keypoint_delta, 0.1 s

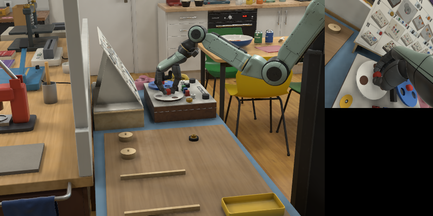R 13 542 1729, 0 100 0, -100 0 7, 12, tips 20 39 148, 31 71 150, 8 71 149, -13 49 74. Base. Camera 656, -1 34 94, 100 2 0

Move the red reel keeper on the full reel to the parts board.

R499491499488500501513500500t504530488i497485494m499487494r500501497 B500500500
